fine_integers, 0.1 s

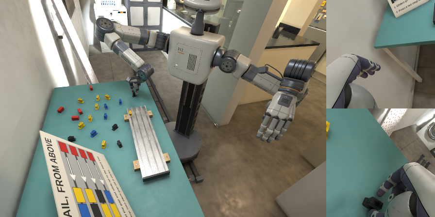R 318 -247 30, 0 0 -100, -29 -96 0, 13, tips 15 27 124, 15 67 126, 7 43 74, -10 40 66, -21 39 60. L 407 463 240, 0 0 -100, -100 0 0, 96, tips 15 12 123, 21 -106 124, 4 -106 125, -13 -107 122, -28 -104 102. Base. Camera 973 347 663, -66 -37 -66, -54 84 7
31818,-24693,3031,31060,-4593,-19,1300,1534,2689,12442,1537,6671,12555,664,4305,7416,-975,4046,6625,-2148,3878,5980,40745,46298,24014,-22218,22205,20,9600,1503,1197,12309,2110,-10565,12424,398,-10619,12530,-1255,-10692,12154,-2815,-10438,10222,0,0,0

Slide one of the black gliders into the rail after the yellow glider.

31888,-24629,2540,31074,-4583,31,454,1533,3268,12440,1537,6086,12558,651,4327,7393,-983,4056,6576,-2130,3880,5990,40676,46306,24039,-22216,22205,12,9600,1500,1195,12309,2112,-10564,12424,398,-10617,12530,-1257,-10692,12153,-2816,-10437,10222,13,9,1
